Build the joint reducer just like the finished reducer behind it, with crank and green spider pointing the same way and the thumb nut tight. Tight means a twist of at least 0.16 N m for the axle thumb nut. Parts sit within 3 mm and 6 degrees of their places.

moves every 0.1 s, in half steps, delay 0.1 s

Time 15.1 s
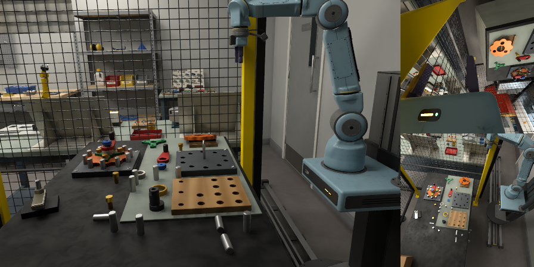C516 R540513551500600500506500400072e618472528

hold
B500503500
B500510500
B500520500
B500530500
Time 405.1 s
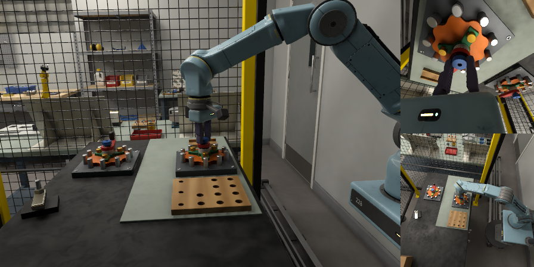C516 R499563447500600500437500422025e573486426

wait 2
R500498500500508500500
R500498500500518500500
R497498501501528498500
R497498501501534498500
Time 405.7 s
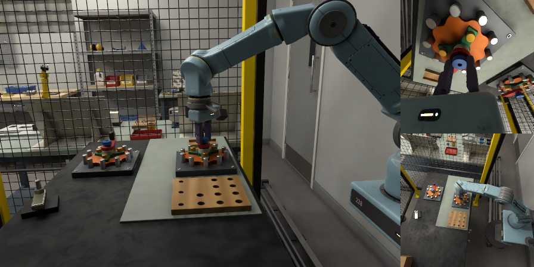C516 R499564447500600500431500428025e573486425

R497498501500536500500
R497498501500538500500
R497498503500538500500
R499498504500538500500
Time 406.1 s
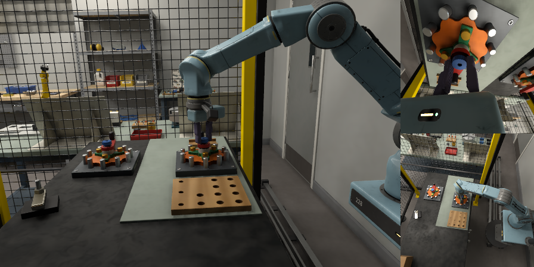C516 R498564448500600500413500450025e572488423

R499498504500536500500
R499498504500538500500
R499498502500538500500
R501498503500538500500
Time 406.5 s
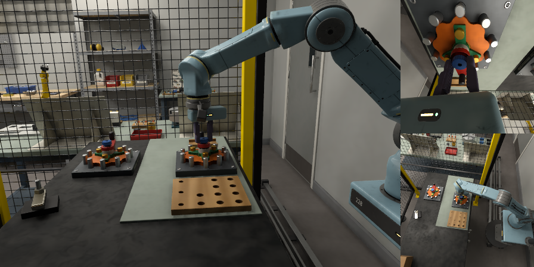C516 R498564449500600500403500476025e571489421

R501498503500536500500e495508484
R501498504500538500500
R501498503500538500500
R503498503500538500500
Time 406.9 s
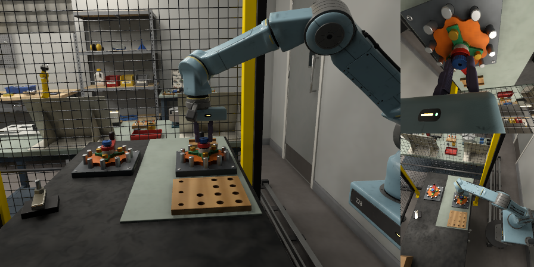C516 R498564449500600500400500504025e570490418

R503498503500536500500
R503498503500538500500
R503498503500538500500
R503498503500536500500
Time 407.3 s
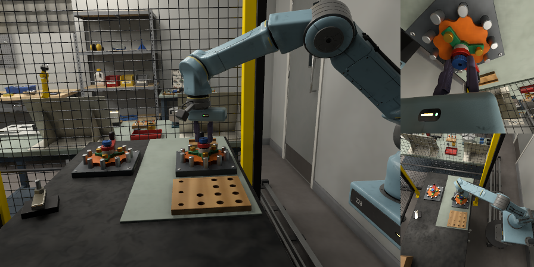C516 R498564450500600500405500532025e569492416

R503498503500536500500
R503498503500538500500
R503498503500538500500
R503498503500538500500
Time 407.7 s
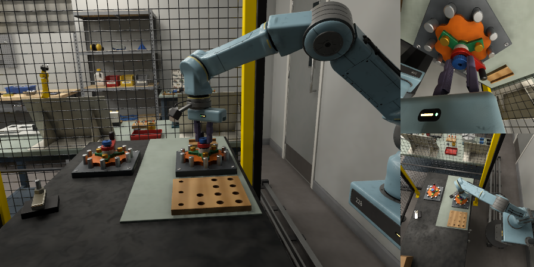C516 R498564451500600500418500557025e568493414

R503496503500536500500
R505496504500538500500
R505496504500538500500
R504496501500536500500
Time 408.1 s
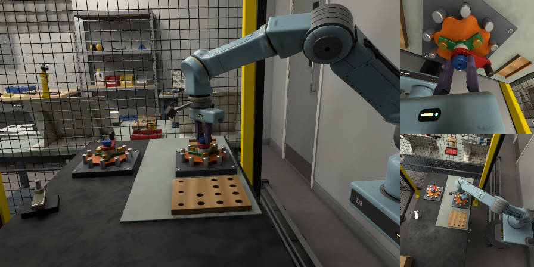C516 R499564452500600500437500578025e568495411

R504496501500536500500
R506496502500538500500
R506496502500538500500
R506496502500536500500
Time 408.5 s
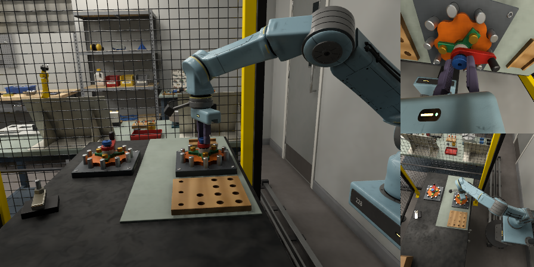C516 R500564452500600500461500592025e567496409

R506496500500536500500
R506496500500538500500
R506496500500538500500
R504496499500536500500
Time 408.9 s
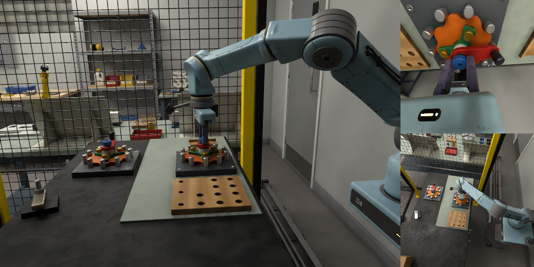C516 R501564452500600500489500599025e567498406

R504496499500536500500
R507496498500538500500
R507496498500538500500
R507496498500536500500e495516484
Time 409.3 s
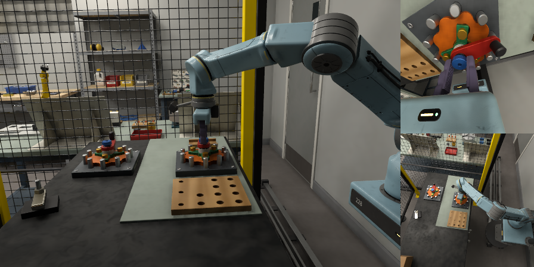C516 R502564452500600500517500599025e566500403

R507496498500536500500
R505496498500536500500
R505496498500528500500
R503496499500520500500
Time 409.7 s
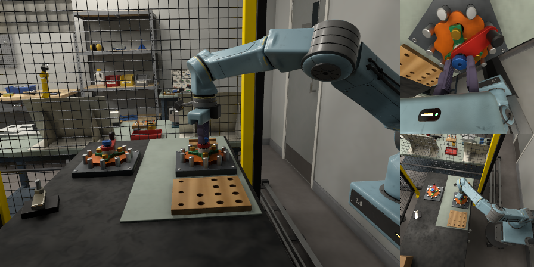C516 R502564452500600500542500591025e565504400

R503496499500512500500
hold
hold
hold
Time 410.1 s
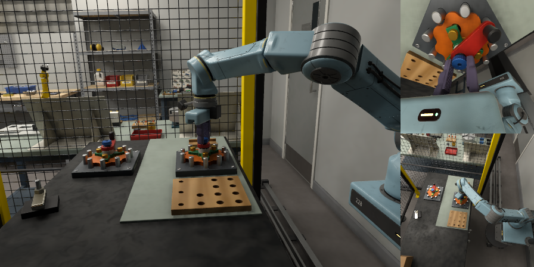C516 R503564452500600500549500587025e565504399

hold
R502496501500500500514
R502496501500500500512
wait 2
R500502500
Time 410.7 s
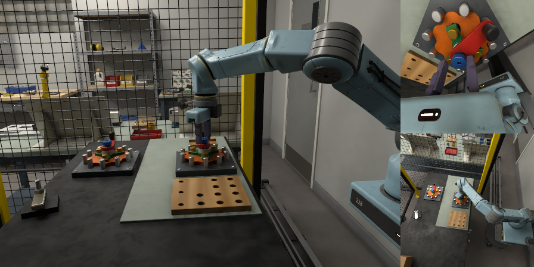C516 R503563452500600500549500587037e565504399

R501502503
R502502505
R502500505
R503500503
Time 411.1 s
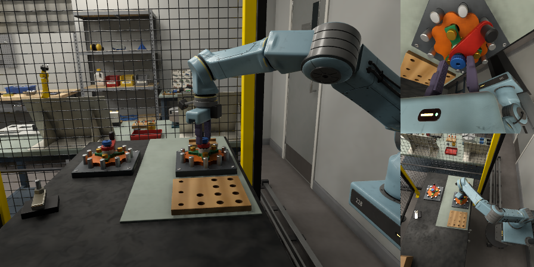C516 R503563453500600500549500587037e565504400

hold
hold
hold
R497498501500492500500
R497498501500482500500
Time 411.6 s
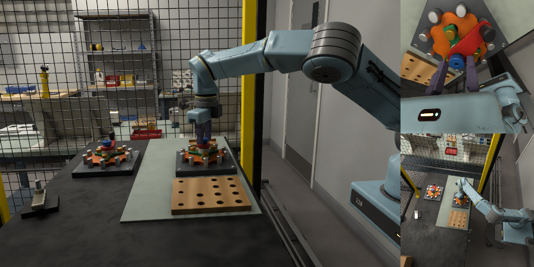C516 R504563453500600500549500587037e565504400

R497500503500470500500
R495500502498458499500
R490500503498444499500
R489498502500434500500
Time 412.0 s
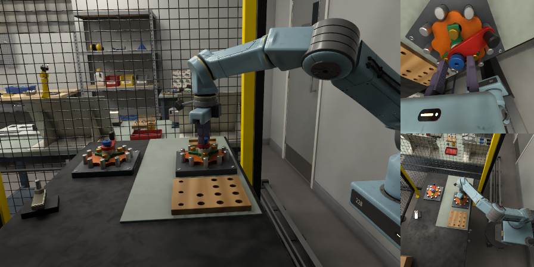C516 R502563453500600500524500597037e566501404

R487498500500430500500
R490500499500430500500
R489500496500428500500
R489500494500430500500
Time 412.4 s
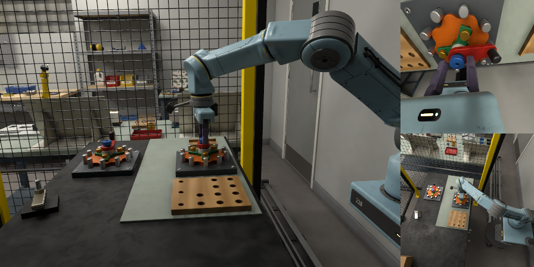C516 R500563453500600500472500596037e567497410

R491500495500430500500
R491500495500430500500
R492500493500428500500
R494500492500430500500
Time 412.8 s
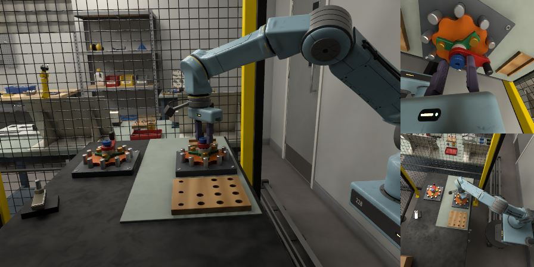C516 R498563452500600500427500568037e568494415

R495500490500430500500
R497500490500430500500
R497500490500430500500
R498500489500430500500
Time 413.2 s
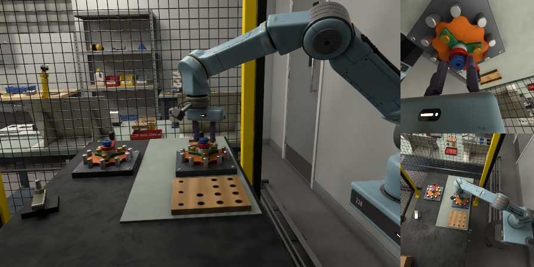C516 R497563450500600500402500521037e569491419

R498500489500428500500
R500498487500428500500
R503498491500430500500
R506500489500430500500e507490509
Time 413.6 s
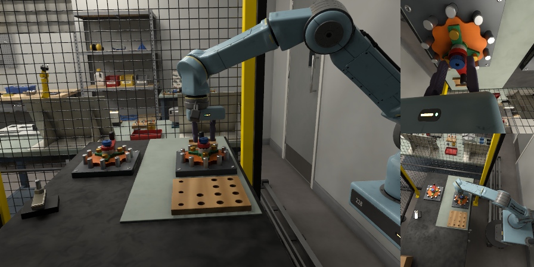C516 R497563448500600500405500468037e571489422

R507500492500430500500
R507500492500430500500
R506500494500430500500
R508500494500428500500
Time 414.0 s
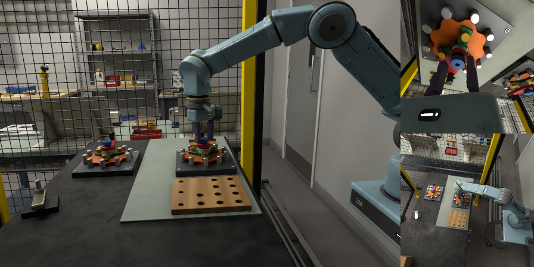C516 R498563446500600500435500424037e573486425

R511500493500430500500
R512500496500430500500
R511500498500430500500
R511500499500428500500
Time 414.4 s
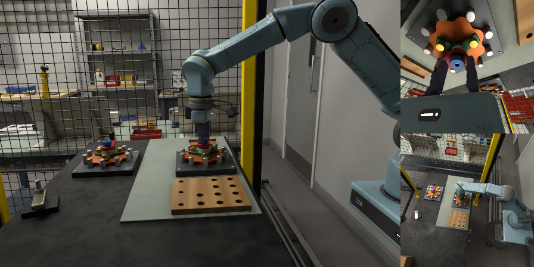C516 R500563445500600500482500402037e576483429

R511500499500428500500
R510500501500430500500
R509500503500430500500
R509500505500430500500
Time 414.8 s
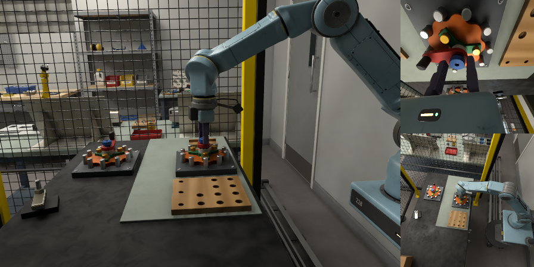C516 R503563445500600500535500407037e578482434

R509500505500428500500
R510500508500428500500
R508500507500430500500
R506498508500430500500
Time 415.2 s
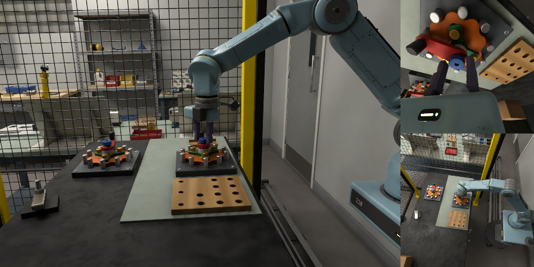C516 R505563446500600500579500438037e579480439

R506498508500430500500
R503500510500430500500
R502500511499430502500
R500500513500430500500
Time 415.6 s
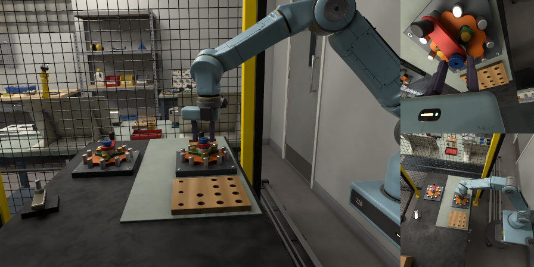C516 R505563448500600500599500487037e581480444

R500498513500428500500
R497500509500430500500
R497500509500440500500
R497502508500452500500
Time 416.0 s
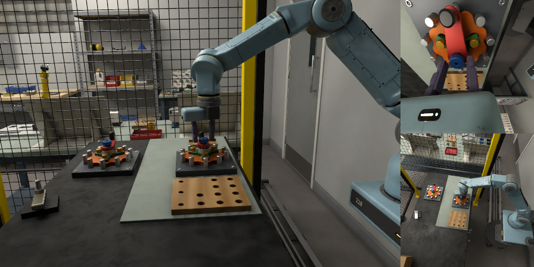C516 R505563451500600500592500538037e581481449

R499502504500466500500
R499500502500478500500
R500500500
hold
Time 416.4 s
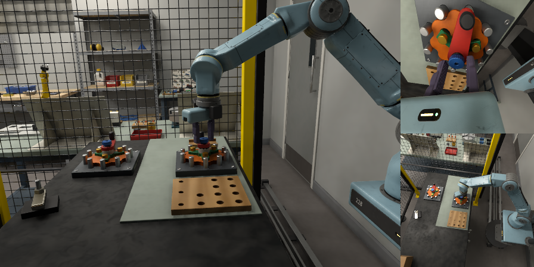C516 R505563451500600500581500558037e581481451

R500500500500500500500
R500500500
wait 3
R496502499
R494502500
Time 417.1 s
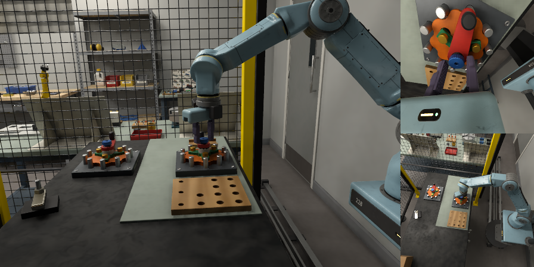C516 R505563451500600500581500559037e580482451

R492502499
R494502498
R496502499
hold
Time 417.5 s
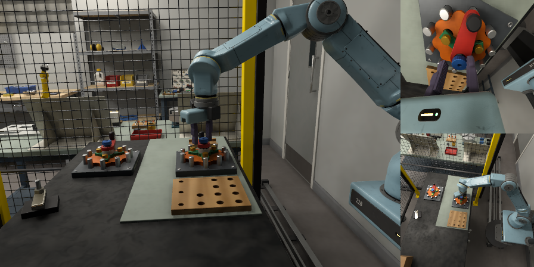C516 R504564451500600500581500559037e579483451

R498500499500500500462
hold
hold
R498500499
hold
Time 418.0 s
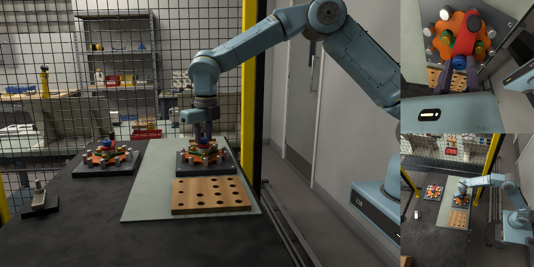C516 R504564451500600500581500558026e579483451

hold
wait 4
R498500499500508500500
R499500497500516500500
R501500498500526500500
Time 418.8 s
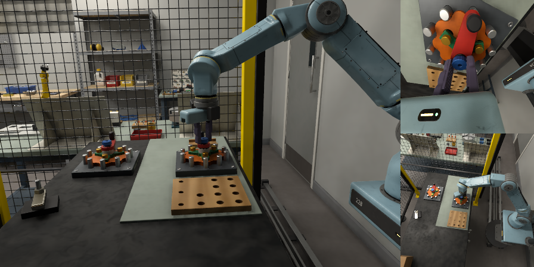C516 R504564451500600500583500555026e579483450

R501500496499534502500
R501500496500538500500
R501500496500538500500
R502500494500538500500
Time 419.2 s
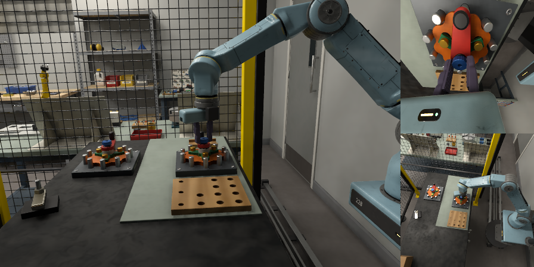C516 R504564451500600500594500533026e580482448

R500500494500538500500
R499500496500538500500
R499500496500538500500
R499500496500536500500
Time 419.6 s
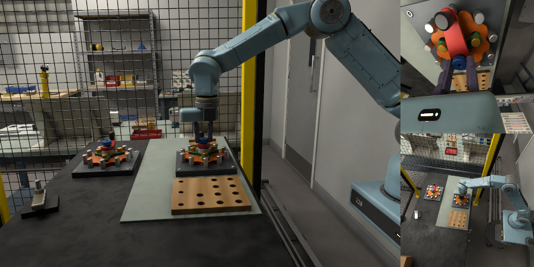C516 R504564450500600500600500505026e579481446

R499498496500536500500
R499500496500538500500e498496480
R499500496499538502500
R498500495500538500500
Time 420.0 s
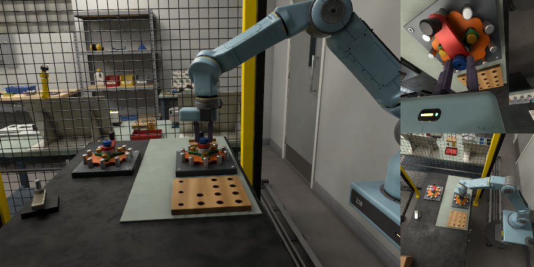C516 R504564449500600500597500477026e579481442

R498500495500538500500
R497500497500536500500
R497500497500536500500
R497500497500538500500
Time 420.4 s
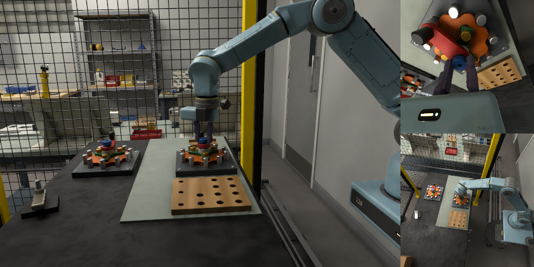C516 R504564448500600500587500451026e579481440

R497500497500538500500
R496500499500538500500
R496500499500536500500
R496500499500536500500
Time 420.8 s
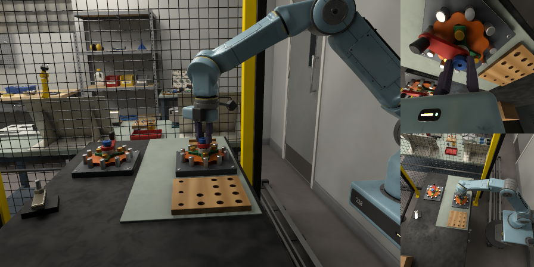C516 R503564447500600500570500429026e578481437

R496498499500536500500
R496498499500530500500
R496498499500522500500
hold
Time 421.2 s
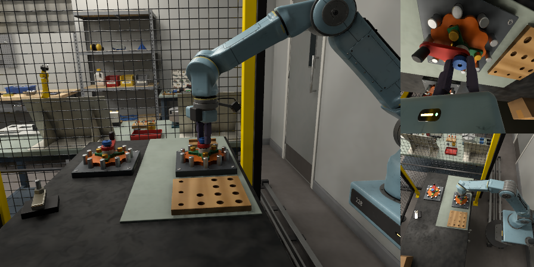C516 R503564447500600500551500414026e577482435

R500498500500502500500
hold
hold
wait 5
R498498499500508500500
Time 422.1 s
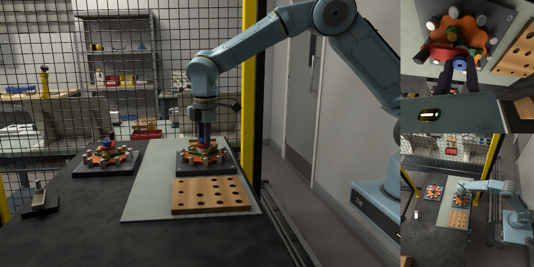C516 R503564447500600500549500413026e577482435

R498498499500518500500
R496498499500526500500
R496498499500534500500
R496498499500538500500
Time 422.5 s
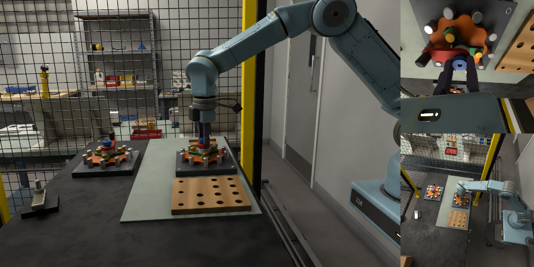C516 R502564446500600500531500405026e577482434

R496498499500536500500
R496496499500536500500
R496496501500538500500
R496496501500538500500
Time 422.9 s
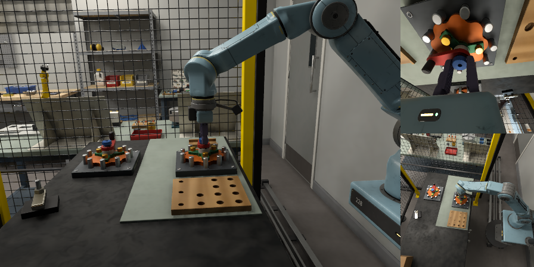C516 R501564446500600500504500400026e576483431

R496496501500538500500
R496496501500536500500
R495496502500536500500
R495496502500536500500
